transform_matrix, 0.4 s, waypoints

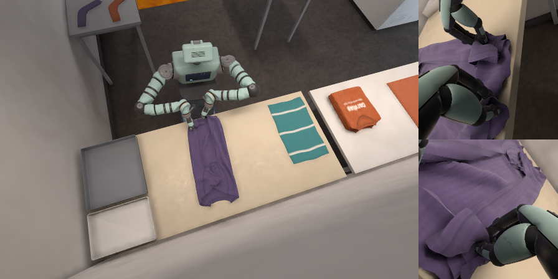R 460 -109 27, -7 -1 -100, 98 19 -7, 0, tips 15 37 103, 18 50 106, 2 48 105. L 389 9 30, -10 7 -99, -80 58 13, 0, tips 13 -36 103, 17 -47 105, 3 -45 104. Base. Camera 1085 -116 1430, -33 8 -94, 17 98 3
right matrix: -0.193 0.978 -0.074 0.460 0.981 0.193 -0.012 -0.109 0.003 -0.074 -0.997 0.027; gripper: 0.000; thumb: 0.015 0.037 0.103; index: 0.018 0.050 0.106; middle: 0.002 0.048 0.105
left matrix: -0.588 -0.802 -0.104 0.389 -0.809 0.584 0.071 0.009 0.004 0.126 -0.992 0.030; gripper: 0.000; thumb: 0.013 -0.036 0.103; index: 0.017 -0.047 0.105; middle: 0.003 -0.045 0.104
base: 0.000 0.000 0.000

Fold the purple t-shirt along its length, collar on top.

right matrix: -0.193 0.979 -0.073 0.460 0.981 0.192 -0.012 -0.109 0.002 -0.074 -0.997 0.026; thumb: 0.018 0.065 0.086; index: 0.016 0.025 0.093; middle: 0.004 0.036 0.099
left matrix: -0.601 -0.792 -0.105 0.387 -0.799 0.596 0.077 0.007 0.001 0.131 -0.991 0.025; thumb: 0.014 -0.044 0.100; index: 0.017 -0.040 0.103; middle: 0.003 -0.043 0.103
